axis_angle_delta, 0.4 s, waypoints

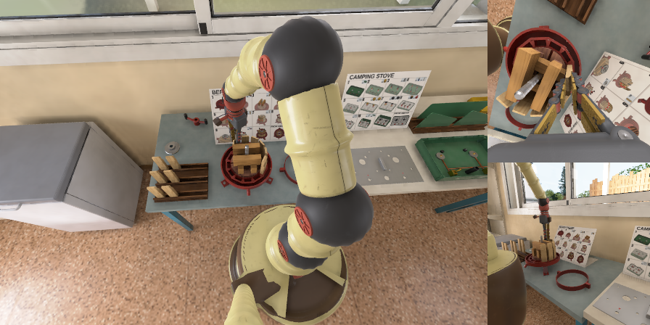R 537 -4 959, 0 0 -100, 98 21 0, 10. Base. Camera 36 167 1706, 44 -18 -88, -38 -93 0

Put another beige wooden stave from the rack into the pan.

position: 0.0 0.0 -0.2; rotation: -0.51 0.81 -0.28 0.1; gripper: 2.5
base: 0.0 0.0 0.0
